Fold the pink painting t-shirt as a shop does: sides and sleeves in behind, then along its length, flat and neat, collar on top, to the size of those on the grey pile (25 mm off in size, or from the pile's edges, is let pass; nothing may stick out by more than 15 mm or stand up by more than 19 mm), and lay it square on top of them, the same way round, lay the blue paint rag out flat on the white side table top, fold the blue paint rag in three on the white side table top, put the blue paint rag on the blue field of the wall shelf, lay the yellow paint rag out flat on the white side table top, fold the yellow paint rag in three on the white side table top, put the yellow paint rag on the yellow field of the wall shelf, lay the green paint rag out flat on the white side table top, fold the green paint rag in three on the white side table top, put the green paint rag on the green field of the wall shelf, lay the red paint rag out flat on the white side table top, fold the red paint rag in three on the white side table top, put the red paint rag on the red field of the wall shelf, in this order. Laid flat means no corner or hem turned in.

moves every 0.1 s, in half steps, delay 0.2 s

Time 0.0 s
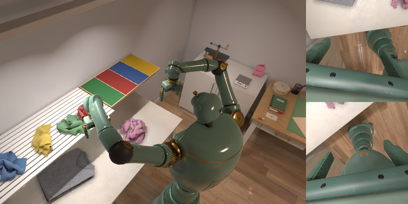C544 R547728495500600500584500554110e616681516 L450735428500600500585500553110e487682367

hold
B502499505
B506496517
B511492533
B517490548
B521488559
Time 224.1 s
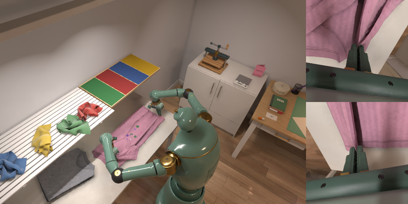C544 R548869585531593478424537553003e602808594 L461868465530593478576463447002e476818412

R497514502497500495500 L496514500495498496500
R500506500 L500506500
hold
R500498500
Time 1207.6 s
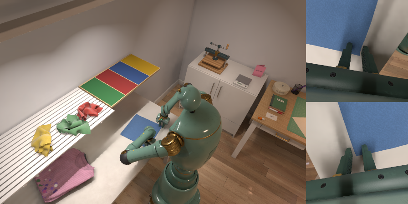C544 R551879559493600498412495548022e604803609 L521878504498600507587505451022e486814439

R493498504500500500492 L493502504500500500493
R493498504500500500492 L490500504500500500493
R493498504500500500495 L490498504
R495486503 L492488503
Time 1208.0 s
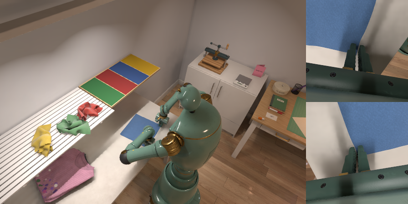C544 R550878560493600498412494548006e603802609 L520878505498600507587505451007e485814439

R497478502 L495476503501500502495
R498484501 L498480501
R500492500
R500500500 L500502500
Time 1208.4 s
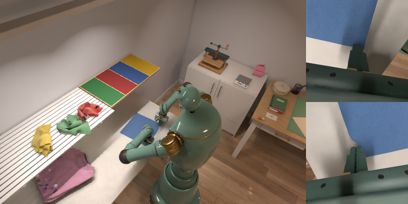C544 R548875561492600498412494548001e603800609 L518875506497600508587506451000e484812440

R500502500
hold
hold
hold
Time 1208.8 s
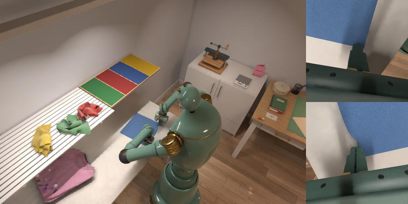C544 R548875561493600498412494548001e603800609 L518875506497600508587506451000e484812440

L506498513495500496527
L509500522492500491500
L508506516493500493500
L503514505
L501518497
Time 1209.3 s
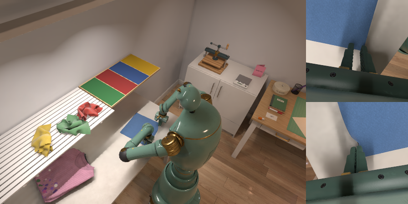C544 R548875561493600498412494548001e603800609 L519875509501600504587502451027e484812443

L502514499
L500508500
hold
hold
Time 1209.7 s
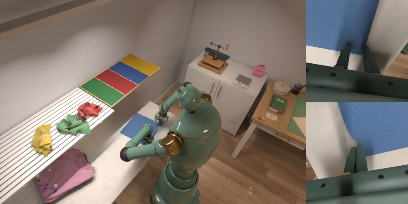C544 R548875561493600498412494548001e603800609 L520878509502600503587500451027e485813444

L498504501500500500494
L497502502500502500490
L496502500
L496502500500500500496
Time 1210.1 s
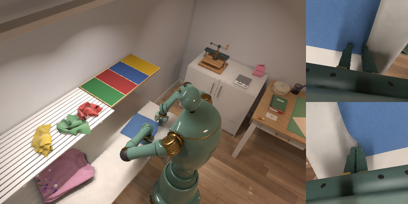C544 R548875561493600498412494548001e603800609 L519878510502600503587500451017e485813445

L494502501
L495504503500500500493
L495504503500500500493
L496500500500500500495
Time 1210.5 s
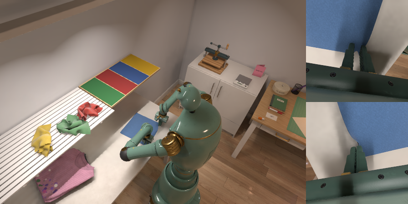C544 R548875561493600498412494548001e603800609 L518878510502600503587500451003e485813445

L494492501
L496482500
L498484501
hold
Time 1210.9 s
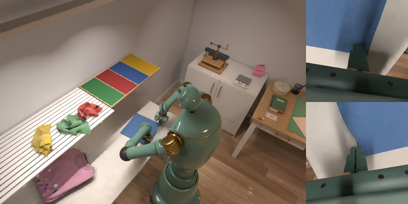C544 R548875561493600498412494548001e603800609 L517877510502600503587500451000e485812445

hold
hold
L502498499500506500514
L504498500500512500509
L504498500500522500500
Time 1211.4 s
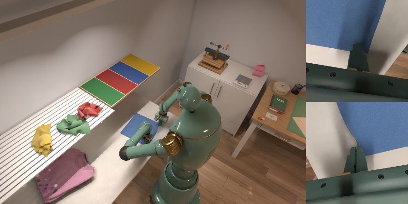C544 R548875561493600498412494548001e603800609 L517875511502600503587500450000e484811445

L504500500498528501507
L504500502498530501500
L504498502499532503507
L506498501499532503500
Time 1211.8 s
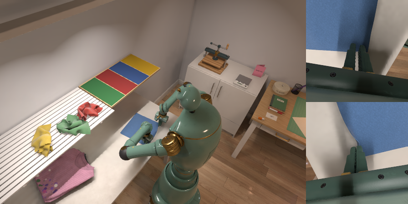C544 R548875561493600498412494548001e603800609 L518875511502600502577500436015e484811446

L504500500500532500507
L503500501500530500500
L503500501499530503505
L504498500499530503500
